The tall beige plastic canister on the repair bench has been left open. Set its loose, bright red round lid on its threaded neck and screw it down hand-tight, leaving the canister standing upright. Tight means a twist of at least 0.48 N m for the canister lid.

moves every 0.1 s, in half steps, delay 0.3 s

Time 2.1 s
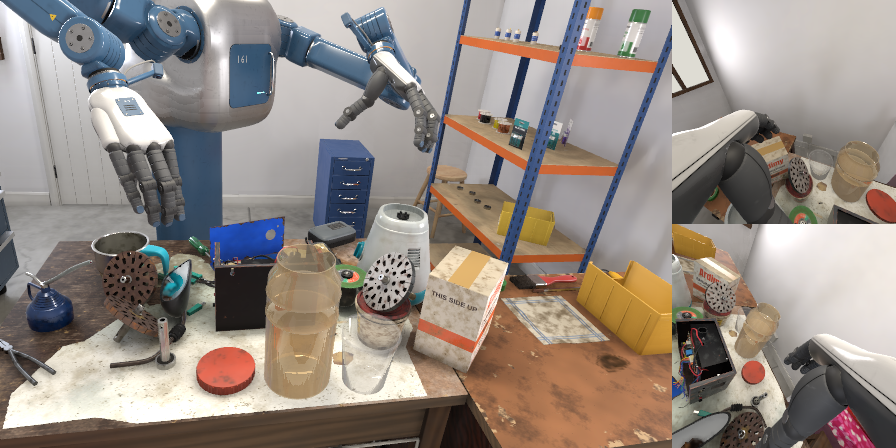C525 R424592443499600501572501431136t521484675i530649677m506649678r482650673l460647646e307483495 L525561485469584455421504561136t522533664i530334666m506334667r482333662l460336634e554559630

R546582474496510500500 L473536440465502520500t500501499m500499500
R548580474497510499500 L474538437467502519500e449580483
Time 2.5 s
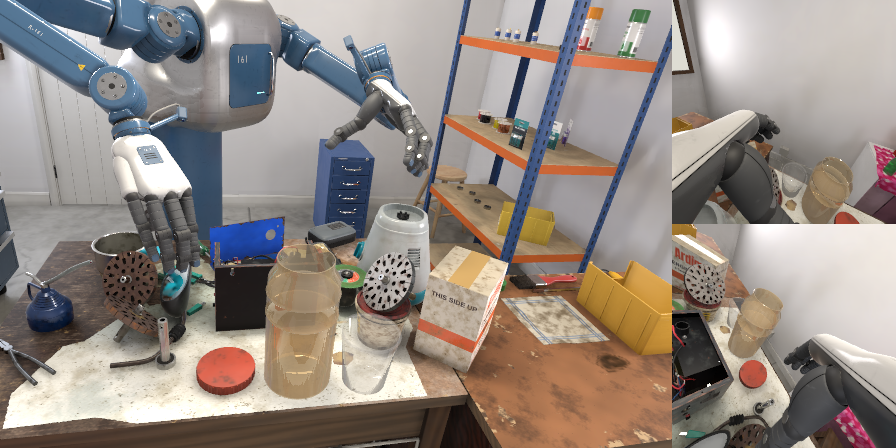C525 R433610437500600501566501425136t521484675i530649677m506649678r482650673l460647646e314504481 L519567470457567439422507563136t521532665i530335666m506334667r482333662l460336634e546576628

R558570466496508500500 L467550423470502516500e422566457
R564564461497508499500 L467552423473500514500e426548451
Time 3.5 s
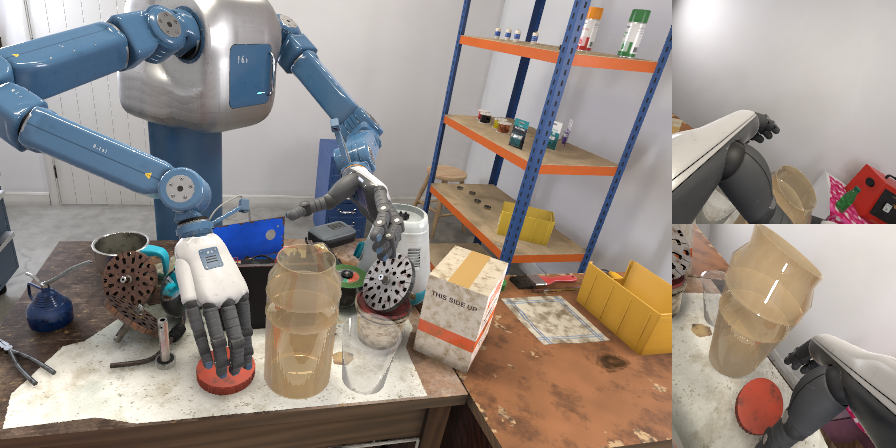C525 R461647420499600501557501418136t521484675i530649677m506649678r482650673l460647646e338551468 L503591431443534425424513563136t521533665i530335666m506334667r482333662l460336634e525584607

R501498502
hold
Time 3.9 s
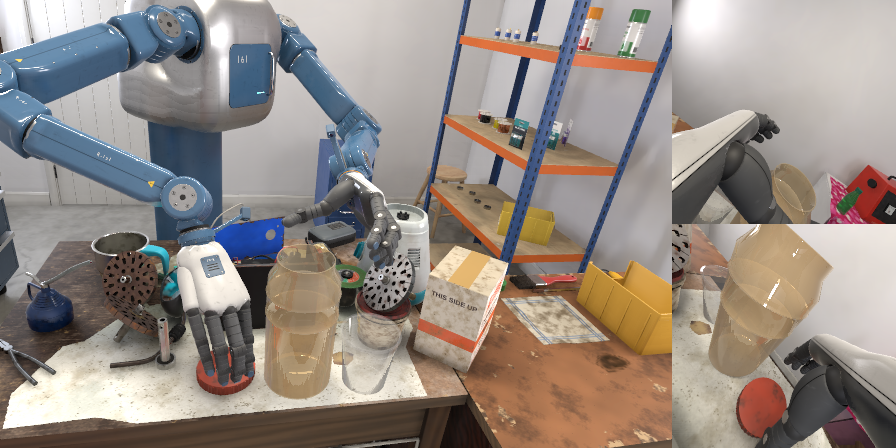C525 R461648420500600500557500418136t521484675i530649677m506649678r482650673l460647646e338552468 L503592430444534424423513562136t521533665i530335666m506334667r482333662l460336634e525583606

hold
hold
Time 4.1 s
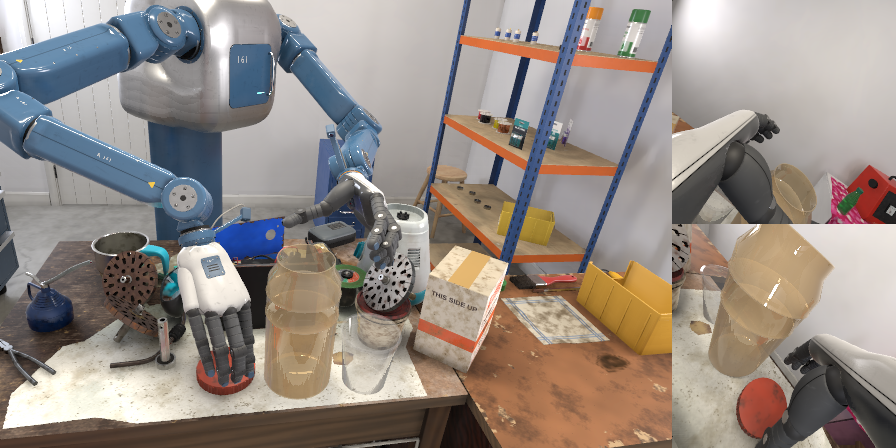C525 R461648419500600500557500418136t521484675i530649677m506649678r482650673l460647646e338552468 L503592430444534424423513562136t521533665i530335666m506334667r482333662l460336634e525583606

hold
R500494504 L498496507
hold
R500494504
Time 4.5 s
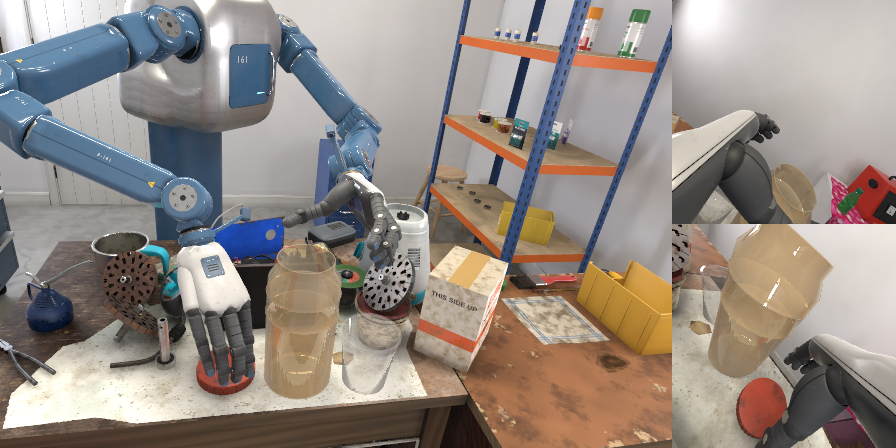C525 R461648419500600500557500418136t521484675i530649677m506649678r482650673l460647646e338552468 L503592430444534424423513562136t521533665i530335666m506334667r482333662l460336634e525583606

hold
R499496503 L497496503
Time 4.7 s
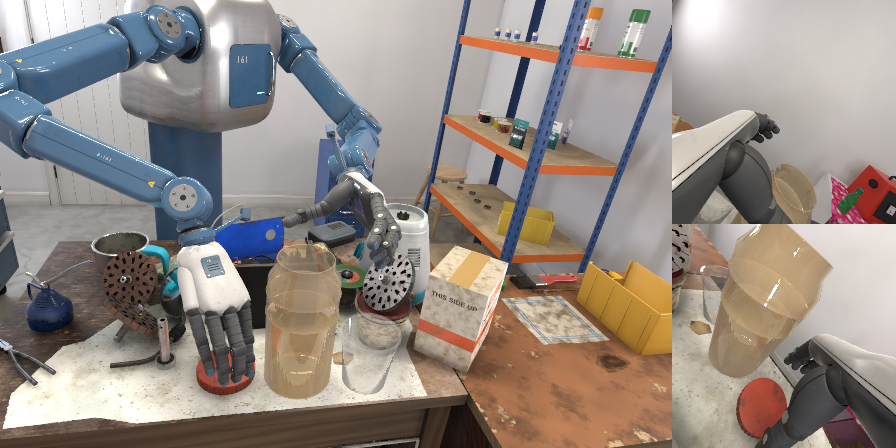C525 R461648420500600500557500418136t521484675i530649677m506649678r482650673l460647646e338552468 L503592430445534424423513562136t521533665i530335666m506334667r482333662l460336634e525583607

R499498503 L497498503t500499501i500502501m500501501r500502501l500503502
R500508504 L493516498t500495503i500505503m500505503r500505504l500505504e493492488
R498524505 L489538493t500494503i500503501m500502500e485494482
R498538505 L485560489t500499500i500500501m500501500r500501500l500499499e474500476
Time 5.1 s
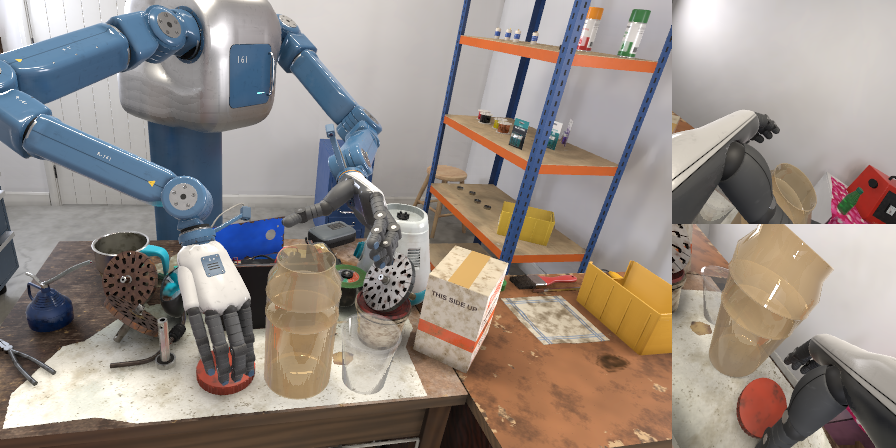C525 R461648420500600500557500418136t521484675i530649677m506649678r482650673l460647646e338551468 L503592430445534424423513562136t521533665i530335666m506334667r482333662l460336634e525583607

R498542505 L481574484t500499501i500501502m500501502r500501501l500501501e463506471
R498536507 L478578482t500495502i500503501m500502501e454512468
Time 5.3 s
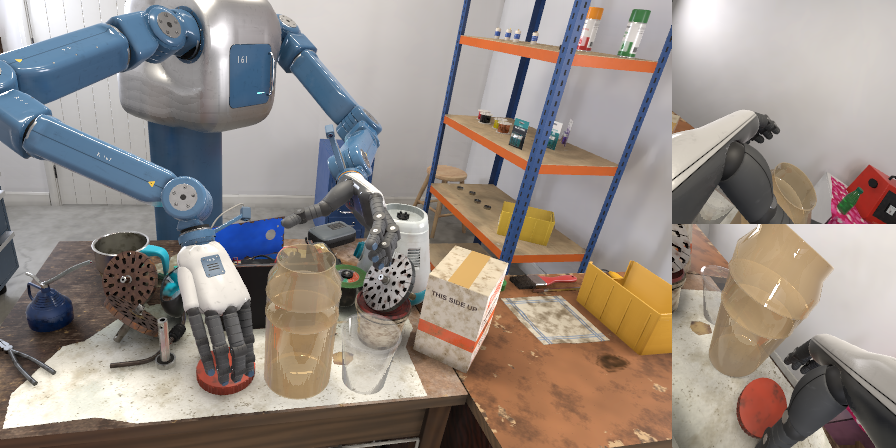C525 R461649420500600500557500418136t521484675i530649677m506649678r482650673l460647646e338552468 L502593430444534424423513562136t521531666i530337667m506335668r482335663l460339636e525583606

R499526503 L482574485t500501500i500502501m500500501r500500501l500499499
R499520503 L485560489t500499500i500501500m500501500r500501500l500501500
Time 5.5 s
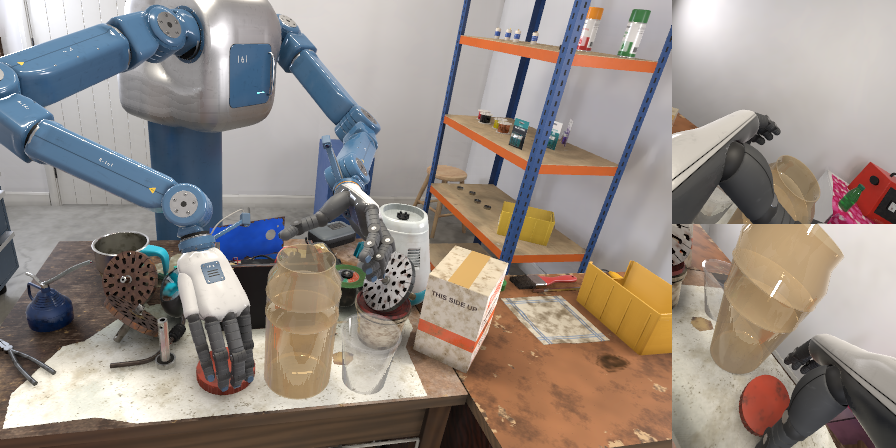C525 R461653420500600500557500418136t521484675i530649677m506649678r482650673l460647646e339554468 L501599428444534424423513562136t521528667i530338668m506337668r482337665l460341637e523583605

R500516504 L489548493t500493502i500505502m500503501
R500512504 L492530496t500501500i500500501m500501501l500499499
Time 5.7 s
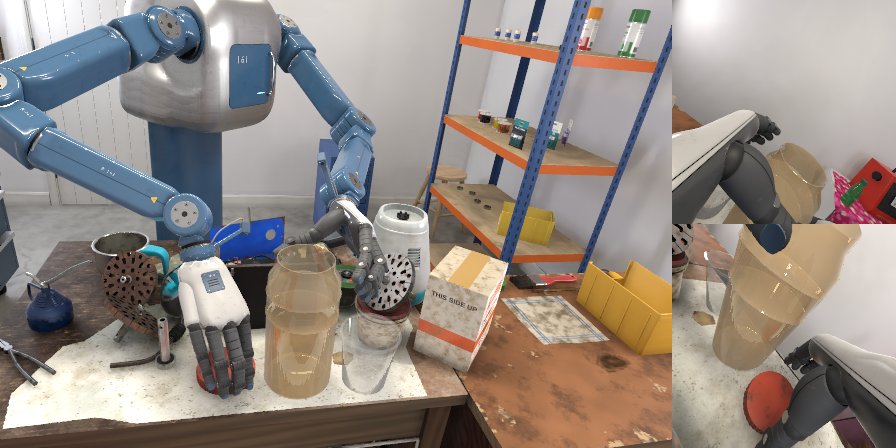C525 R461658420500600500557500418136t521484675i530649677m506649678r482650673l460647646e340557468 L498611425444534424423513563136t521526668i530340669m506338670r482337665l460341638e517586601

R499508503 L496520500t500500501i500500501l500500501
R499504503 L498508501t500505499i500497499
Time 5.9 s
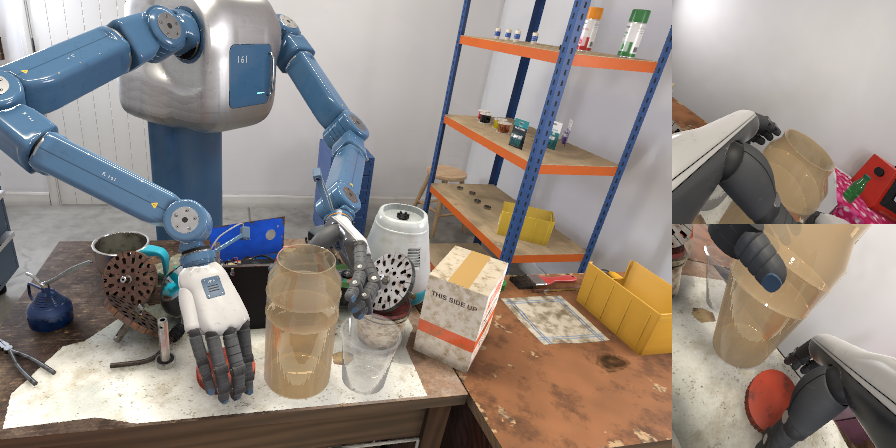C525 R461661420500600500557500418136t521484675i530649677m506649678r482650673l460647646e340558468 L497617424444534425423513563136t521527668i530340669m506338670r482338665l460341637e512589599

L499504503
hold
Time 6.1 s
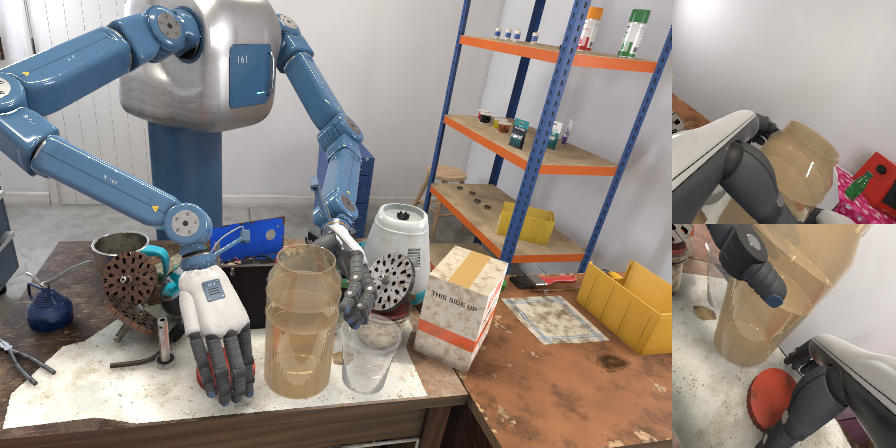C525 R461662421500600500557500418136t521484675i530649677m506649678r482650673l460647646e341559468 L496620423444534424423513563136t521525669i530341670m506339670r482338665l460341636e510590599

hold
hold
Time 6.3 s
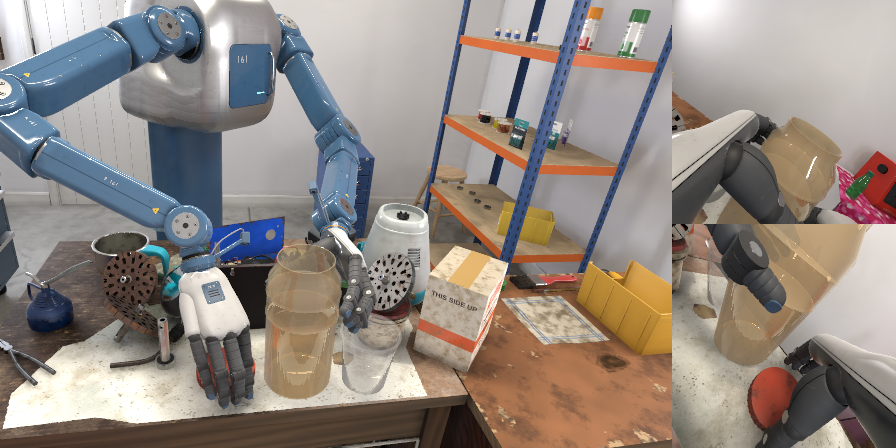C525 R461663421500600500557500418136t521484675i530649677m506649678r482650673l460647646e341559469 L496622423444534424423513562136t521527669i530340670m506339671r482338665l460341638e509591598

hold
hold
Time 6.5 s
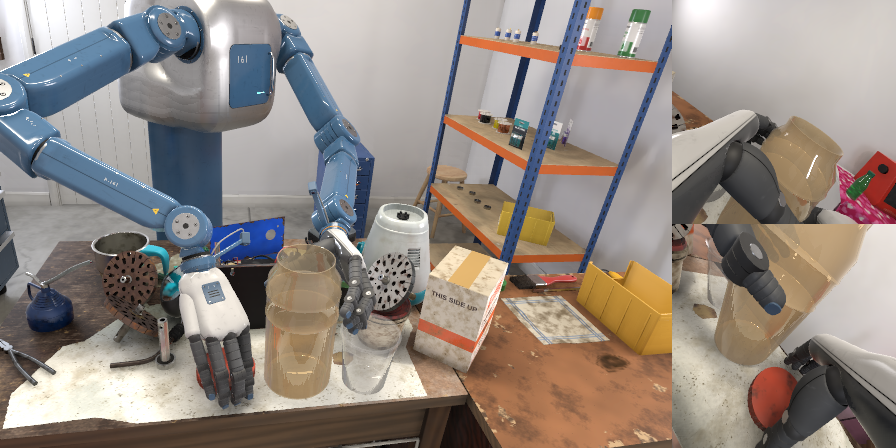C525 R461663421500600500557500418136t521484675i530649677m506649678r482650673l460647646e341559469 L496622423444534424423513562136t521527668i530340670m506339671r482338665l460342638e509591598

Rt500501500i500499500m500499500r500499500l500499501 Lt500498501i500501501m500502501r500501501l500502501
Rt500504501i500496501m500495500r500495500l500497502 Lt500495503i500505503m500505503r500504503l500505504
Rt500508501i500493501m500492500r500492500l500494503 Lt500491505i500508505m500508505r500508505l500508505
Rt500510501i500491501m500490500r500490500l500493504 Lt500489506i500510506m500510506r500510506l500509506
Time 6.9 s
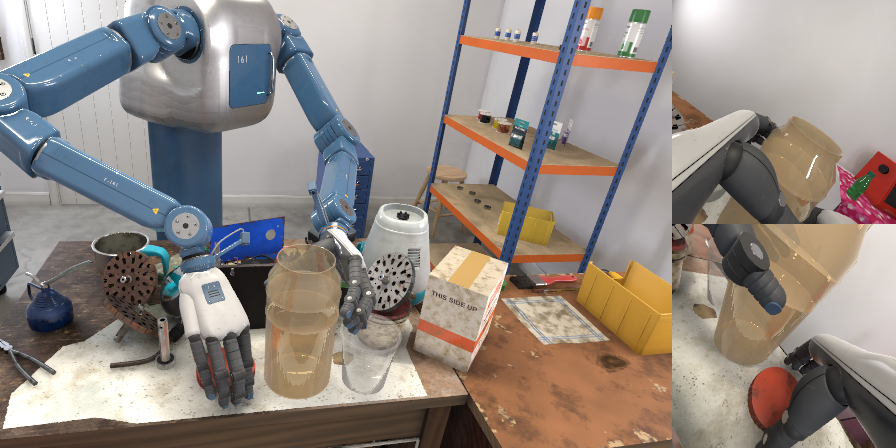C525 R461663421500600500557500418136t521485675i530648677m506649678r482650673l460647646e341559469 L496622423445534424423513562136t521527668i530340670m506339671r482338665l460342639e509591598

Rt500511500i500490500m500489500r500490500l500493504 Lt500490505i500511505m500511504r500511504l500509506
Rt500510500i500490500m500489500r500489500l500495502 Lt500491503i500511503m500511502r500511502l500508505
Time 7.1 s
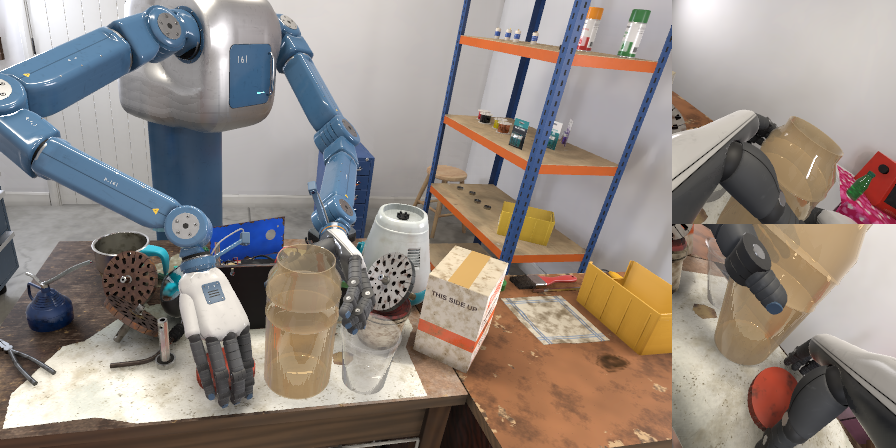C525 R461663421500600500557500418134t521489676i530644678m506644678r482645673l460643648e341559469 L496622423445534424423513562136t521523671i530344673m506343673r482342668l460347642e509591598

Rt500505500i500490500m500489500r500490500 Lt501500500i500501500m500511501r500511501l500507504
Rt500508501i500497500m500498500r500495500l500496501 Li500497499m500506500r500506500l500506503
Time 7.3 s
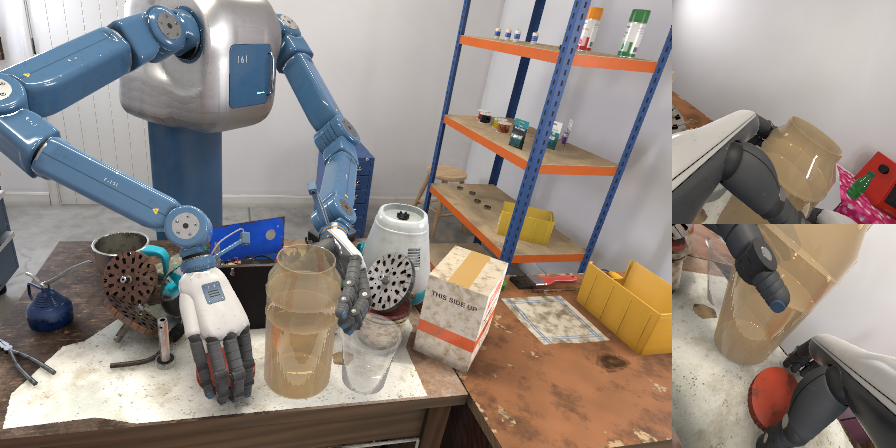C525 R461663421500600500557500418120t522496677i530637678m506638678r482638673l460638651e341559469 L496622423445534424423513562136t521517675i530349676m506350677r482349672l460352645e509591598

Rt500520501i500492501m500496500r500496500l500498501 Lm500506500r500506500l500501501
Rt501532500i500487501m500494500 Lt500496501i501500500m500501500r500499500
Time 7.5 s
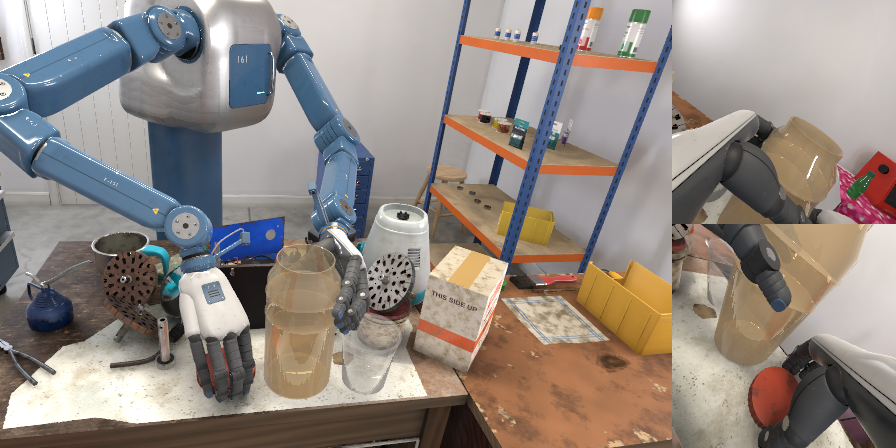C525 R461663421500600500557500418109t522501676i530631678m506630678r482631673l461631653e341559469 L496622423444534424423513562136t521515675i530353677m506357678r482357672l460358648e509591598

Rt501532499i499483501m500491500 Lt500484504i500507502m500504501r500499500
Ri499481500m500489499r500499500 Lt500472505i500514503m500507500
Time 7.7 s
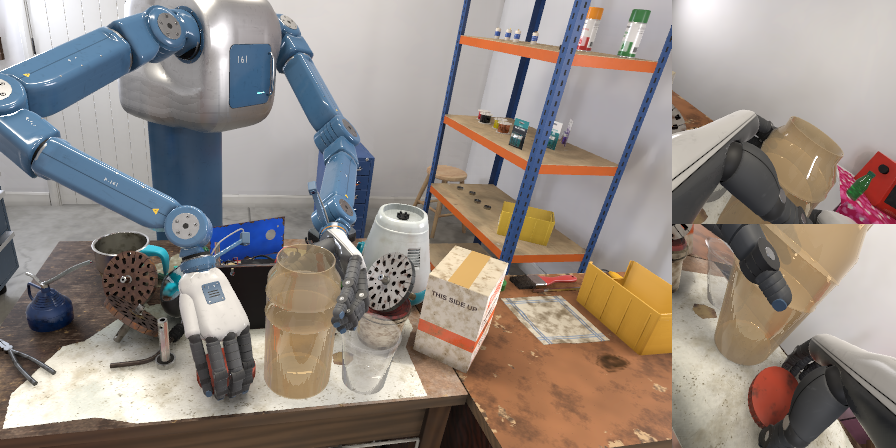C525 R461663421500600500557500418106t521504677i530631678m506631678r482629673l462627655e341559469 L496622423445534424423513562136t522517675i530350676m506360678r482360672l460360650e509591598

R499496503r500499500 Lt500470505i499515504m500510501
R497484503 Lt500467505i499515504m500518500
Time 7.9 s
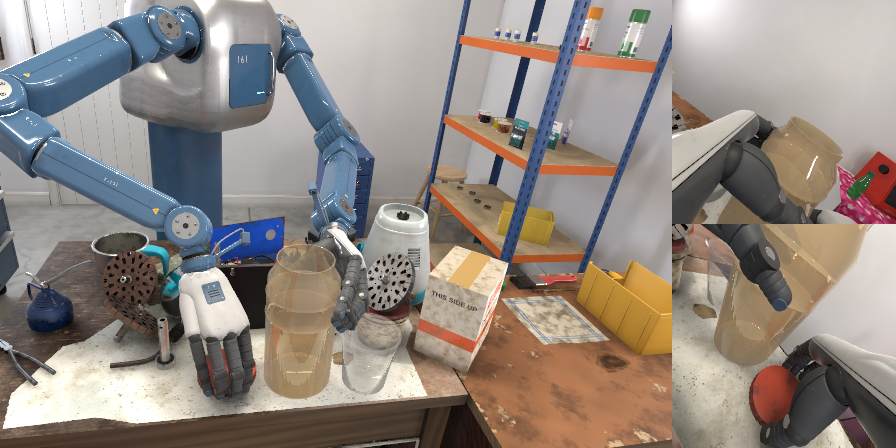C525 R461663421500600500557500418104t521506677i530632678m506631678r482627673l461629654e341559469 L496622423445534424423513562136t522514676i530351676m506360678r482359672l461361650e509591598

R497466503t502528499i499482501m501490500 Lt500466505i499519505r500503500l500501501
R494438502 Lr500507500l500504502
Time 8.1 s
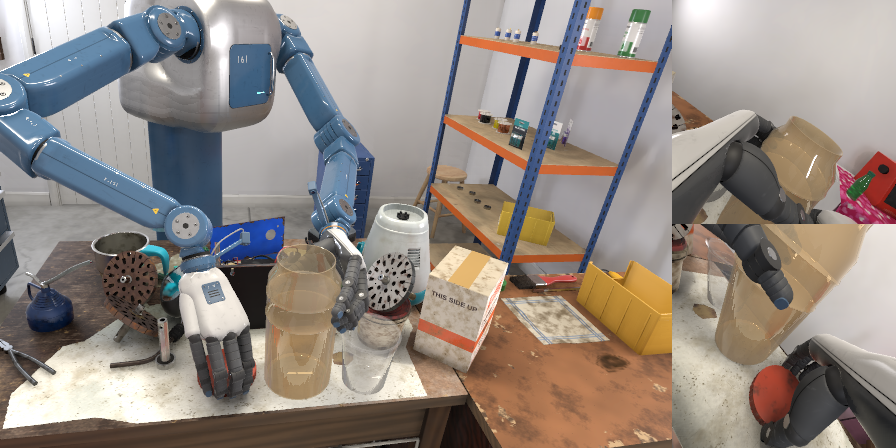C525 R461663420500600500557500418104t521506677i530632678m505630678r482627673l461629654e341559469 L496622423444534424423513562133t522511676i530354677m506360678r482359672l461361650e509591598

R493414503t502526499i499484501m500491500
R490396502500498500500t501525499
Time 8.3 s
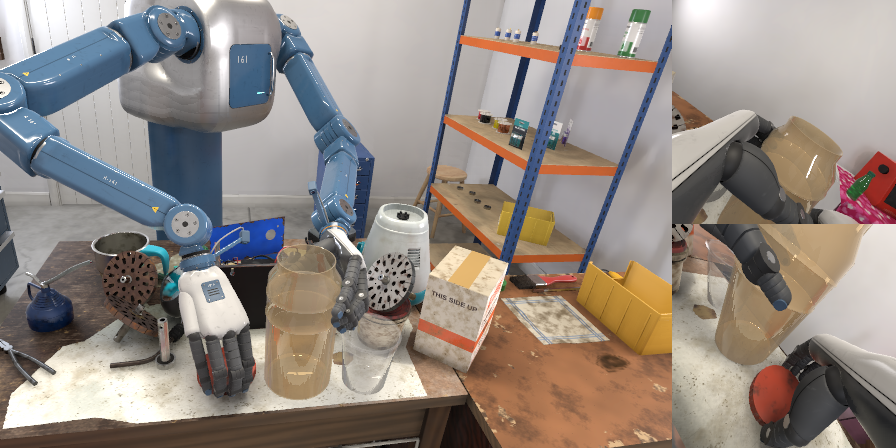C525 R460660421500600500557500418104t521506677i530631678m505630678r482627673l461629654e340557468 L496622423445534424423513562133t522512676i530353677m505361678r482360672l461361650e509591598

R490390502
R490386502501492502500
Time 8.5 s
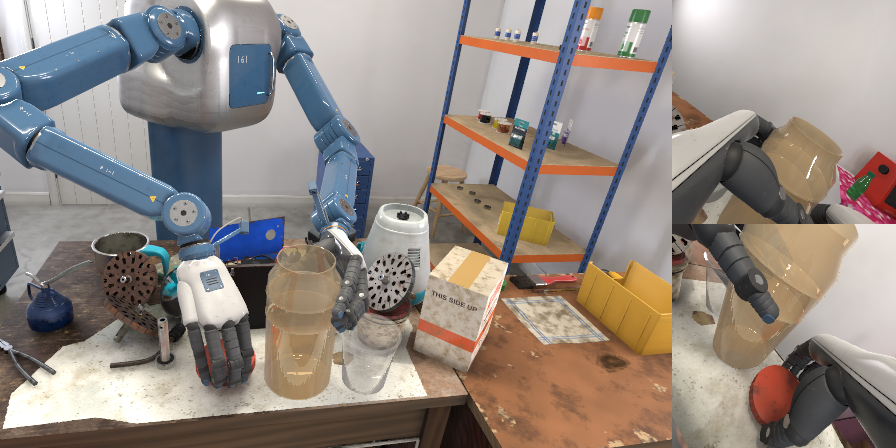C525 R460651421500600499557499418104t522506677i530632678m506630678r482627673l461629654e337552468 L496621423444534424423513562133t521512676i530353677m505362678r482365672l461364651e509591598

R490386502503488501500
R492386501502484499500t501523499i500485501m501492499
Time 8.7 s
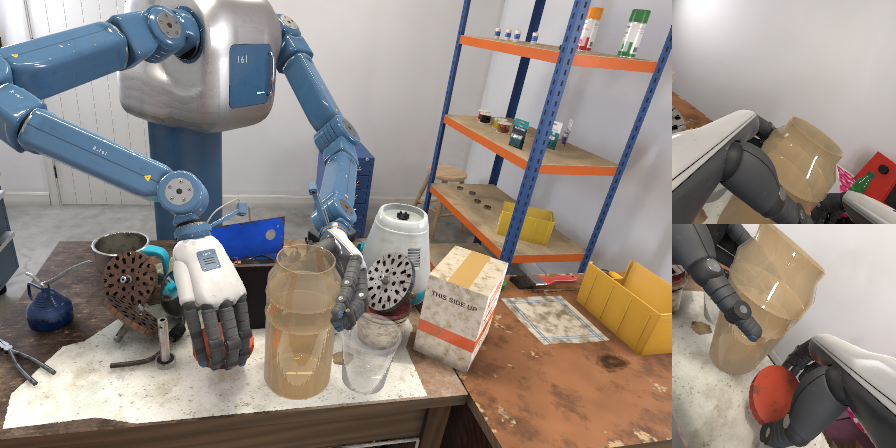C525 R459643420500600499557499418104t522506677i529632678m505630678r482627673l461629654e336549468 L496621423444534424423513562133t521512676i530353677m505362678r482366672l461365652e509591598

R492386501502480499500
R493386503502476499500t500522500
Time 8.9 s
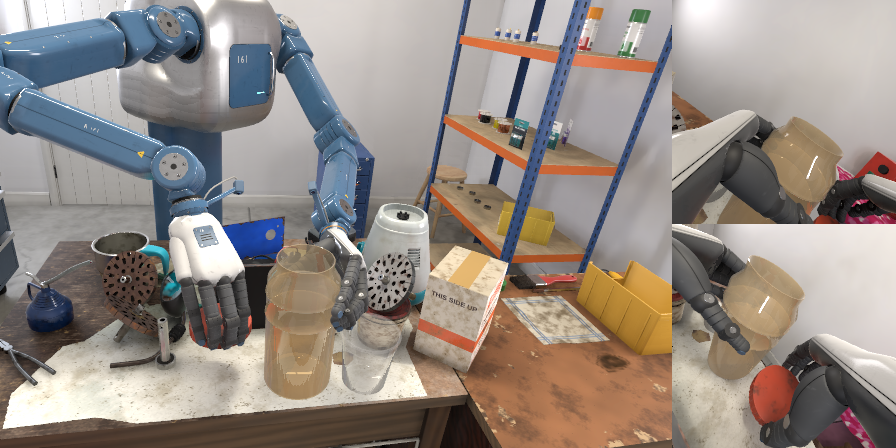C525 R458628420500600499561499421104t522506677i529632678m505630678r482627673l461629654e331539468 L496621423444534424423513562133t522512676i530354677m505362678r482366672l461365652e508591598

R493386503502472499500t500521500i499486501
R501388504500470500500t500519500i499487501m500493500
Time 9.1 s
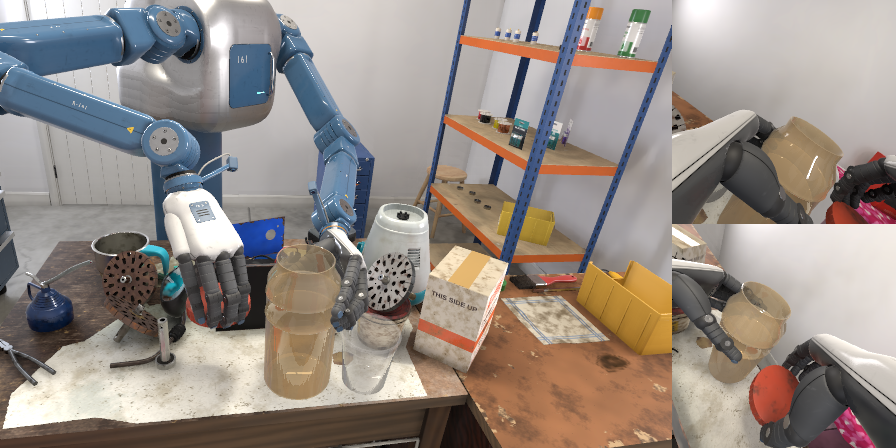C525 R457617420500600499566499425104t522506677i530632678m505630678r482627673l461629654e328533469 L496621423444534424423513562133t522512676i530354677m505362678r482366672l461365652e509591598

R516392503500468500500
R540414504503464501500t501519500
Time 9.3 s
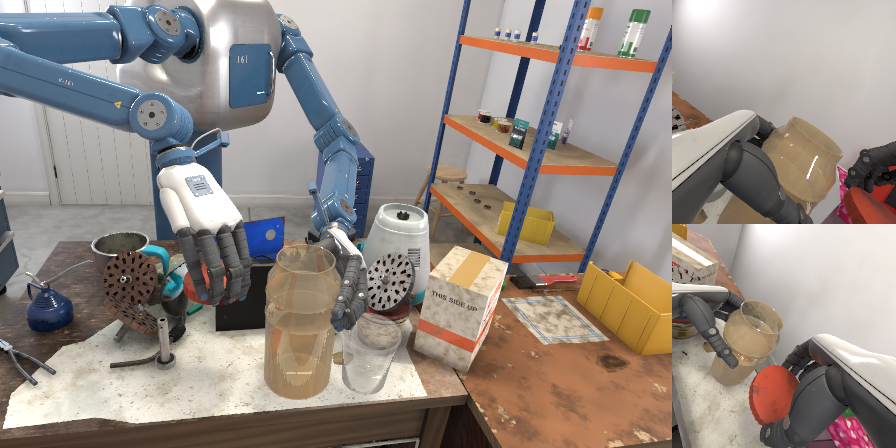C525 R456605420500600499573499432104t521506677i530631678m506630678r482627673l461629654e326528471 L496621423444534424423513562133t522512676i530354677m505362678r482366672l461365652e509591598

R562438505503462501500t501518500
R584466507502462499500e587576463
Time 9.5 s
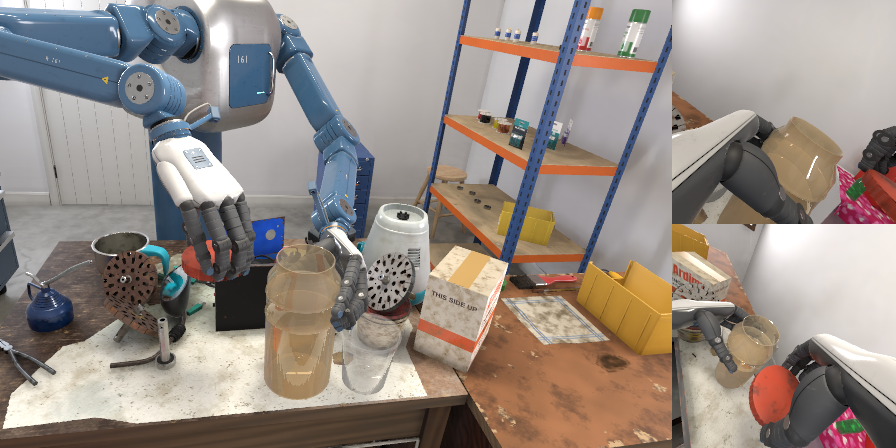C525 R457597421500600499579499439104t521505677i530631678m505630678r482627673l461629654e325527471 L496621423445534424423513562133t521512676i530354677m505362678r482366672l461365652e509591598

R600482510500464500500
R609492511500464500500
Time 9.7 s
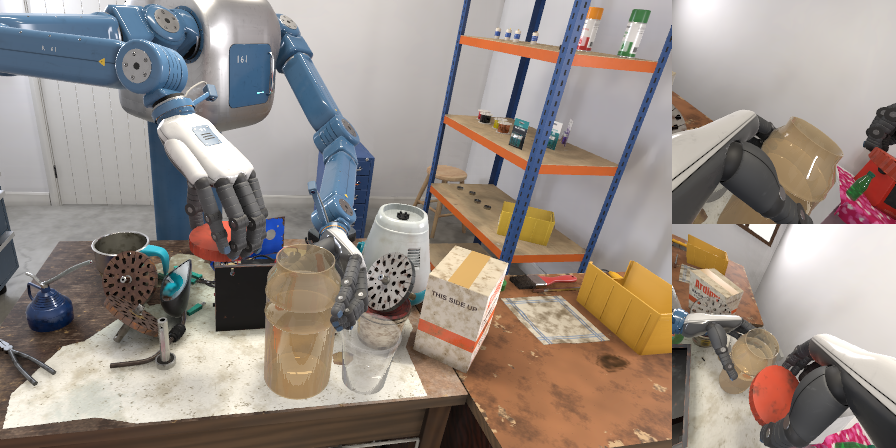C525 R461588421500600500587500450104t521505677i530631678m505630678r482627673l461629654e327529470 L496621423445534424423513562133t521512676i530354677m505362678r482366672l461365652e508591598

R607498511500464500500
R592498511499470498500
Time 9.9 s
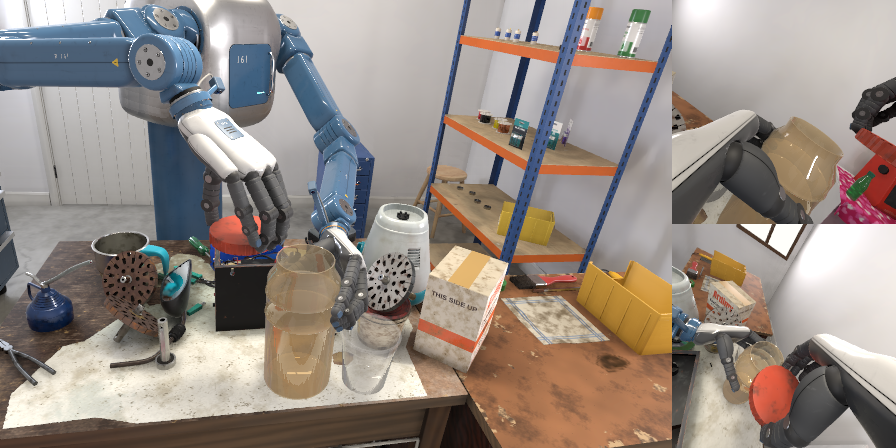C525 R474586421500600500594500466104t522505677i530631678m505630678r482627673l461629654e341540464 L496621423445534424423513562133t522512676i530354677m505362678r482366672l461365652e509591598

R571496508497478499500
R540496504497486499500
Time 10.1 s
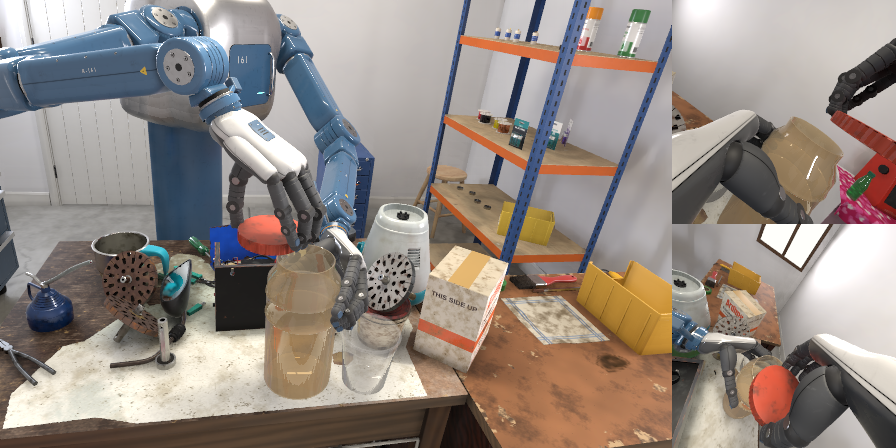C525 R483586422499600501597501476104t522505677i530631678m505630678r482627673l461629654e348545463 L496621423445534424423513562133t522513676i530354677m505362678r482366672l461365652e509591598

R515496505
hold
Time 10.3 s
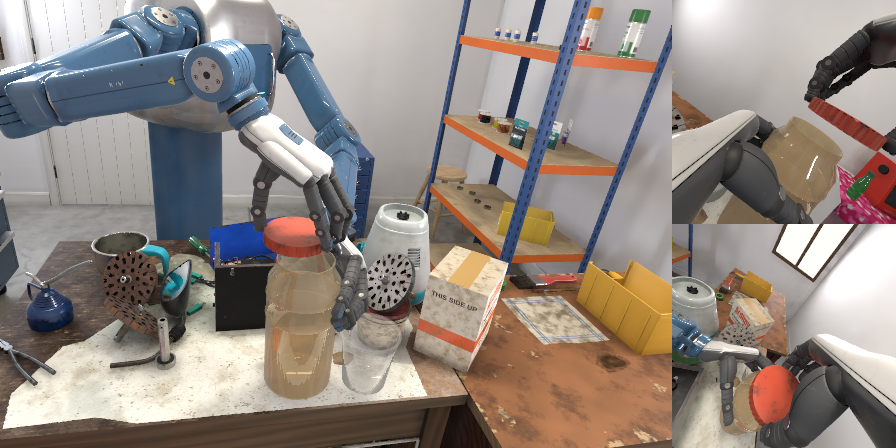C525 R494586423499600501599501488104t522505677i530631678m505630678r482627673l461629654e364552460 L496621423444534424423513562133t522513676i530354677m505362678r482366672l461365652e509591599

hold
R499498503499500498500
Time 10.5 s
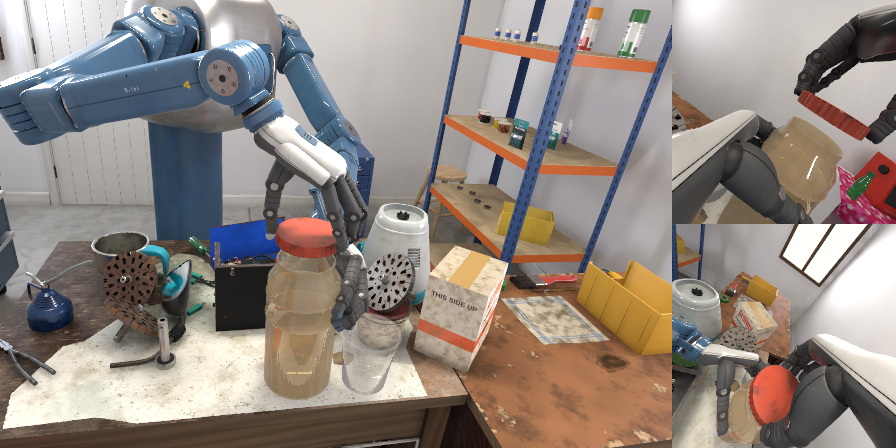C525 R496586423499600500600501491104t522505677i530631678m505630678r482627673l461629654e366552460 L496621423444534424423513562133t522513676i530354677m505362678r482366672l461365652e509591599

hold
hold
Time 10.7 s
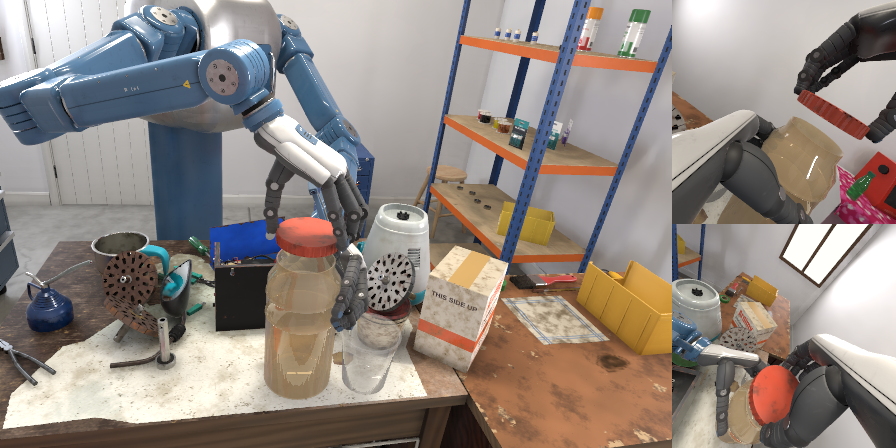C525 R496586423500600500600500491104t522505677i530631678m505630678r482627673l461629654e366552460 L496621423445534424423513562133t522512676i530354677m505362678r482366672l461365652e509591599

hold
R500496504
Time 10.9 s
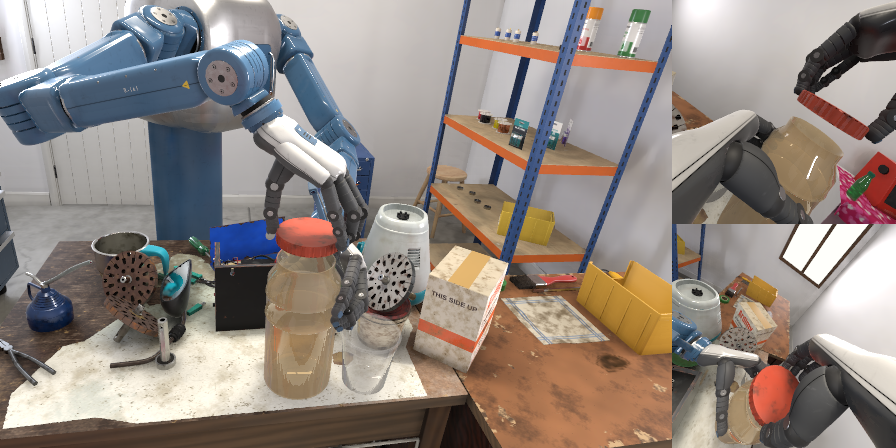C525 R496586423500600500600500491104t522505677i530631678m505630678r482627673l461629654e366552460 L496621423445534424423513562133t522513676i530354677m505362678r482366672l461365652e509591599

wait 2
R499496503
hold
Rt499518500i500488501m501494500
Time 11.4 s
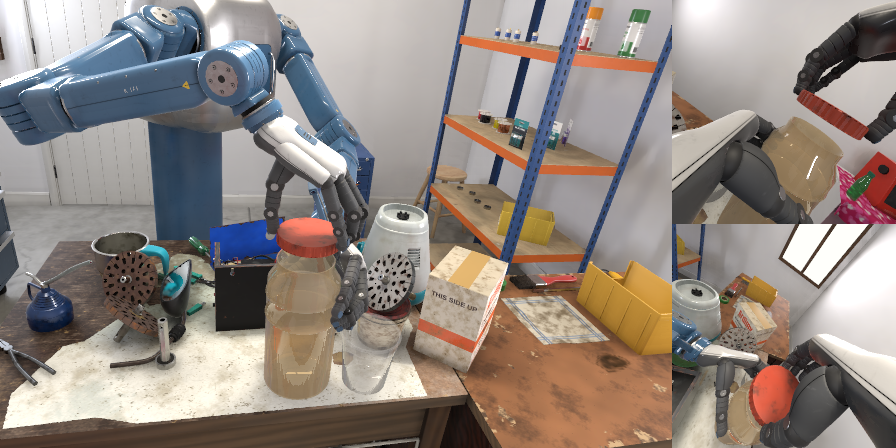C525 R496586423500600500600500491104t522505677i530631678m505630678r482627673l461629654e366552460 L496621423444534424423513562133t522513676i530354677m505362678r482366672l461365652e509591599

hold
L497498503t499465505
R499500503
R498510501t501519500i499487501m500493500
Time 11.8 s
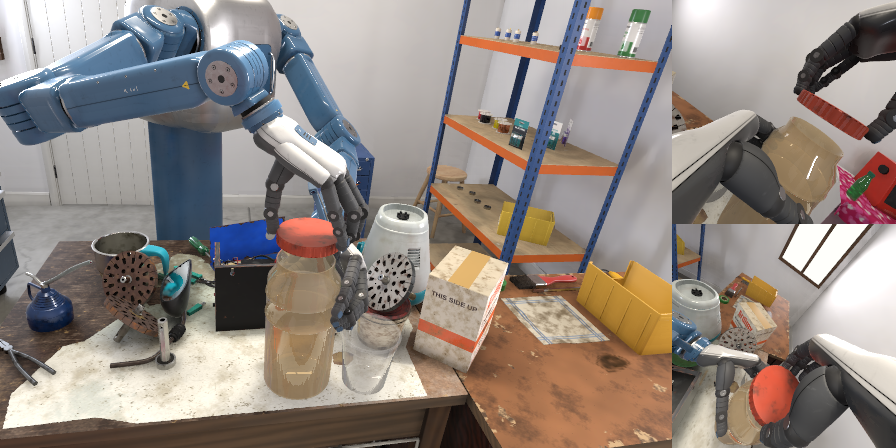C525 R496586423500600500600500491104t521505677i530631678m506630678r482627673l461629654e366552460 L496621423444534424423513562133t522513676i530354677m505362678r482366672l461365652e509591599

R496518500
R496522500
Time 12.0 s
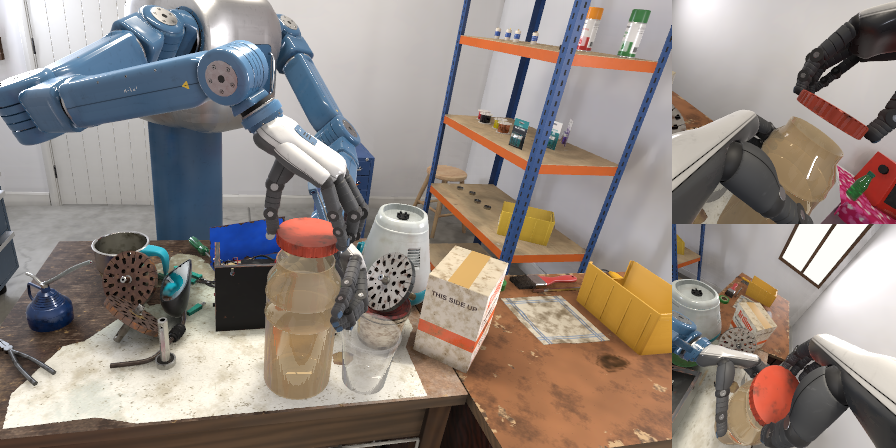C525 R496586423500600500600500491104t520505677i530631678m506630678r482627673l461629654e366552460 L496621423445534424423513562133t521512676i530354677m505362678r482366672l461365652e509591599

R496520501
R499516503
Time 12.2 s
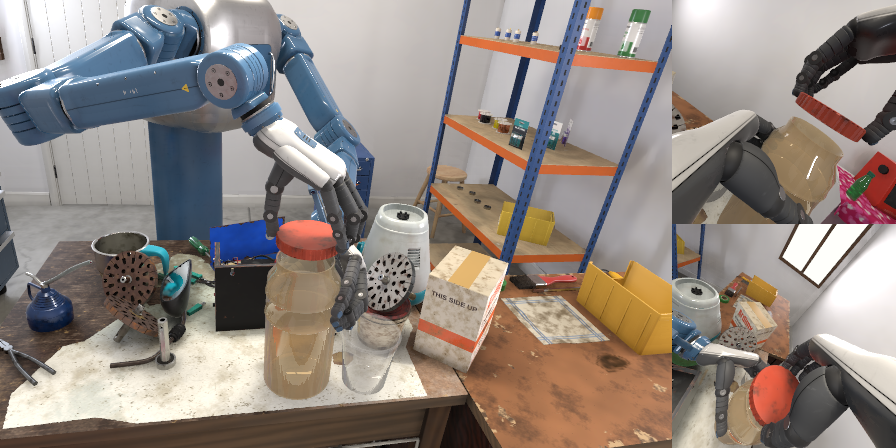C525 R495588422500600500600500491104t520506677i530631678m506630678r482627673l461629654e365553460 L496621423445534424423513562133t521512676i530354677m505362678r482366672l461365652e509591598

R499512503
R499510503
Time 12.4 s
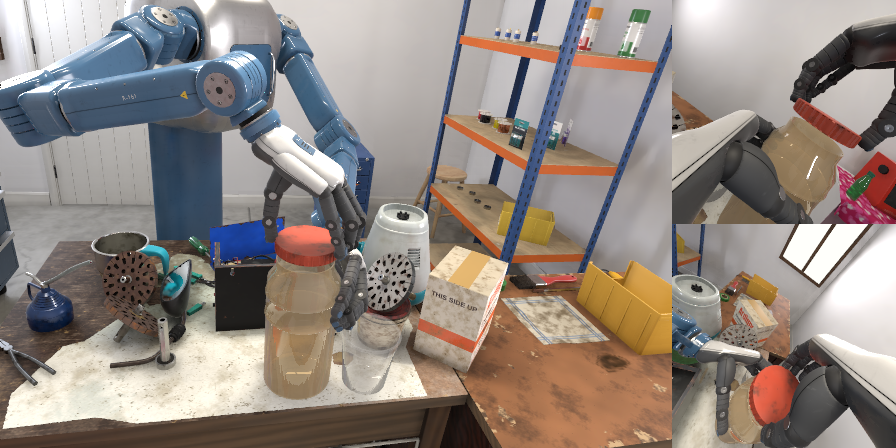C525 R495591422500600500600500491104t520506677i530631678m506630678r482627673l461629654e365554460 L496621423445534424423513562133t521512676i530354677m505362678r482366672l461365652e509591598

R499508503
R499506503t502519500
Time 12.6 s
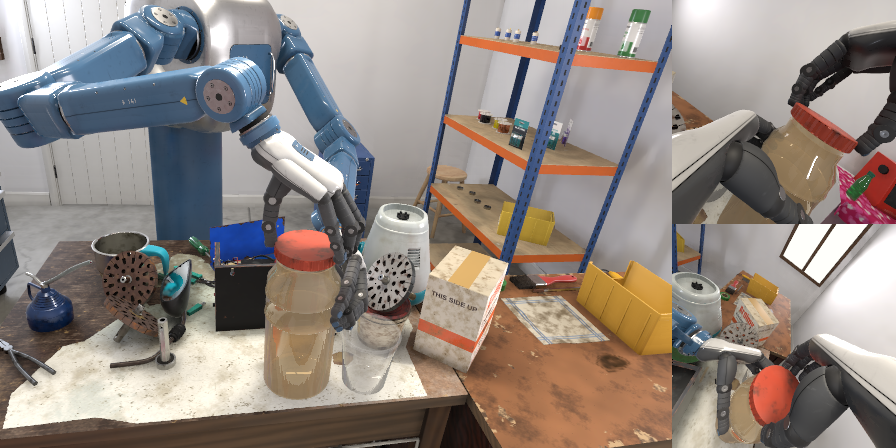C525 R495593422500600500600500491104t520506677i530631678m506630678r482627673l461629654e365554461 L496621423445534424423513562133t521512676i530354677m505362678r482366672l461365652e509591599

R499504503
hold
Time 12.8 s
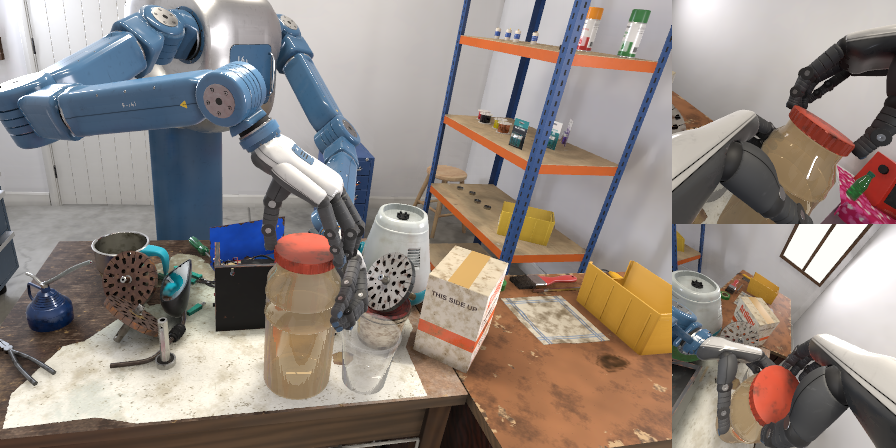C525 R495594422500600500600500491104t520506677i530631678m506630678r482627673l461629654e364555461 L496621423444534424423513562133t521512676i530354677m505362678r482366672l461365652e509591599

R499498503
hold
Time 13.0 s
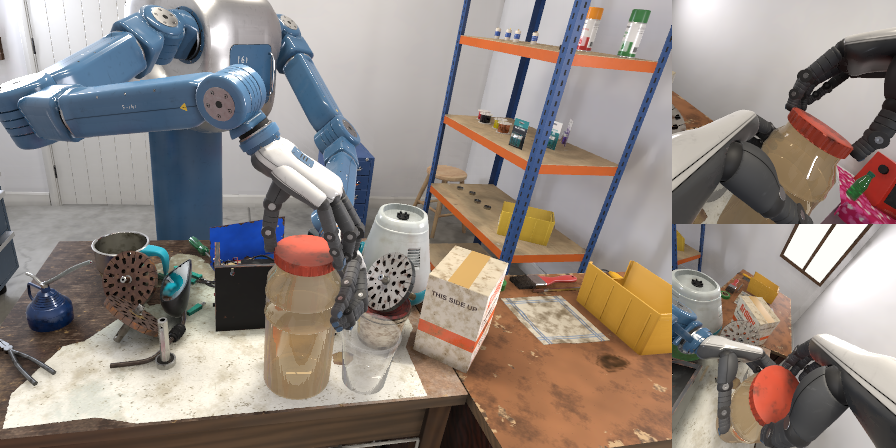C525 R495595422500600500600500491104t521505677i530631678m506630678r482627673l461629654e364555461 L496621423444534424423513562133t521512676i530354677m505362678r482366672l461365652e509591598

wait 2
R500502504
R500508504
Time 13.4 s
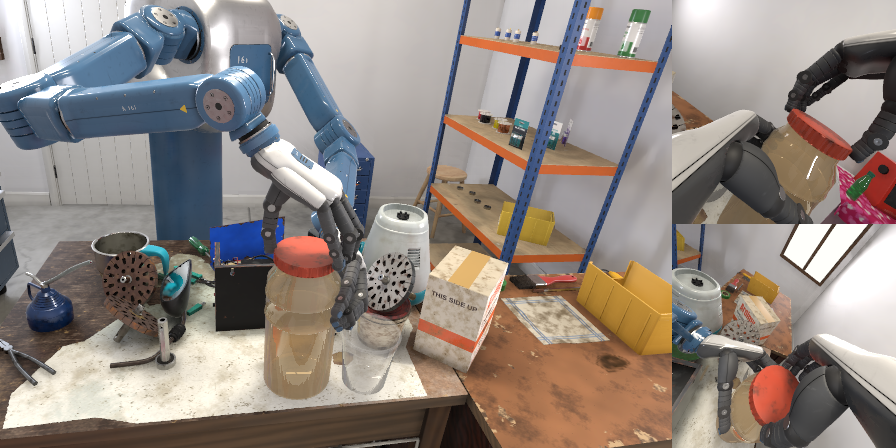C525 R495595422500600500600500491104t521505677i530631678m506630678r482627673l461629654e364555461 L496621423444534424423513562133t521512676i530354677m505362678r482366672l461365652e509591598

R499510503
R499506503500502500500
R500502504500508500500
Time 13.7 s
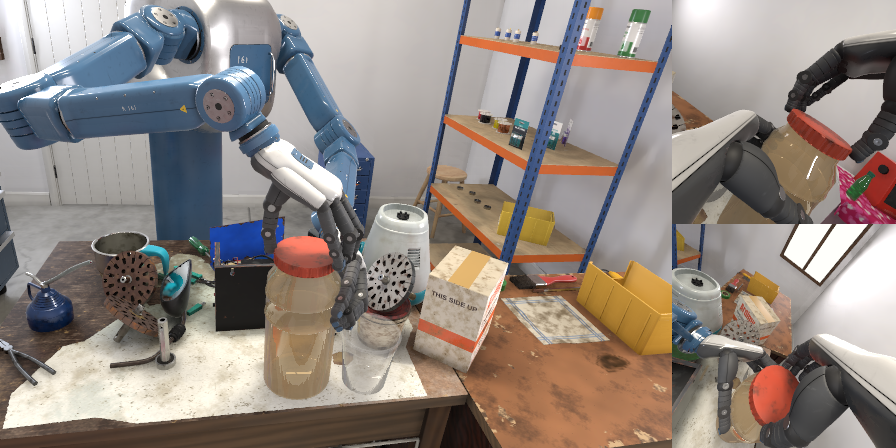C525 R495596422500600500600500491104t521505677i530631678m506630678r482627673l461629654e364555461 L496621423445534424423513562133t521512676i530354677m505362678r482366672l461365652e509591598

R500498504500516500500
R501498504500532500500
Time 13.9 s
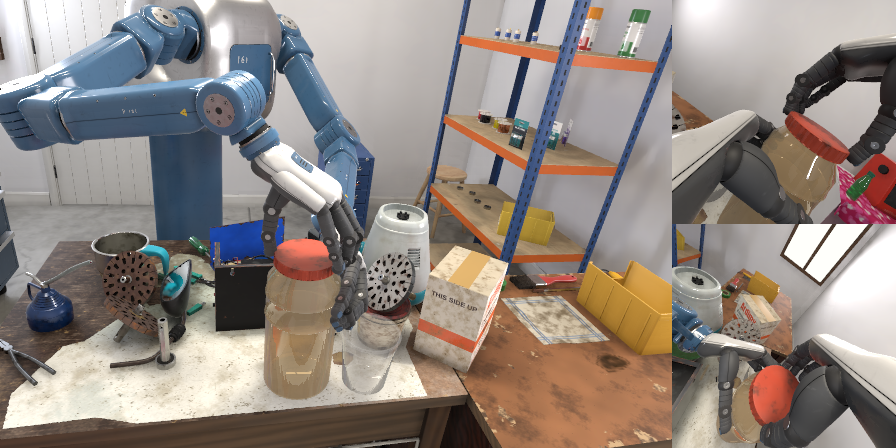C525 R495597422500600500600500491104t522505677i530631678m506630678r482627673l461629654e364556461 L496621423445534424423513562133t521512676i530354677m505362678r482366672l461365652e509591598

R501498502498546501500
R501498504498558501500
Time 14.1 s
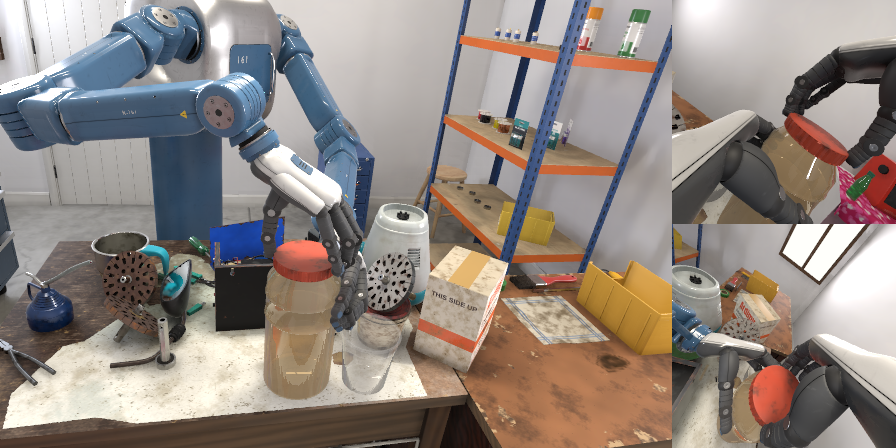C525 R495597422500600500599500487104t521505677i530631678m506630678r482627673l461629654e363555461 L496621423444534424423513562133t521512676i530354677m505362678r482366672l461365652e509591598

R501498504498566501500
R503498503498572501500
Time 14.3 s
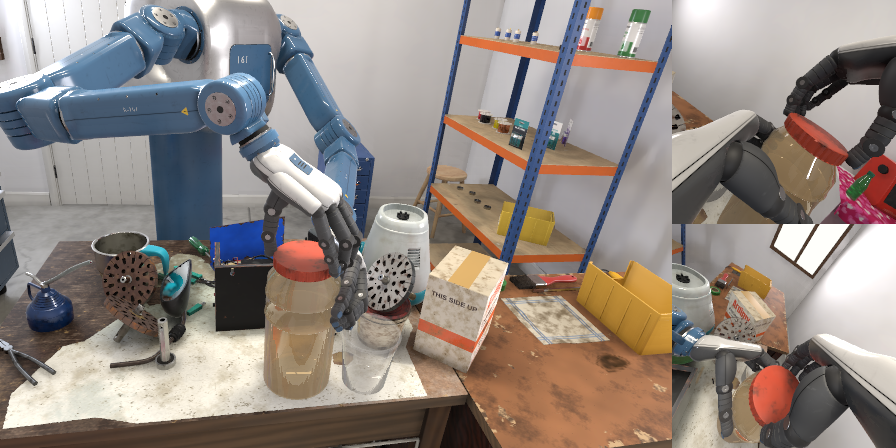C525 R495597422500600500596500473104t521505677i530631678m506630678r482627673l461629654e362555461 L496621423444534424423513562133t521512676i530354677m505362678r482366672l461365652e509591598

R505498502498576501500
R505498502498578501500
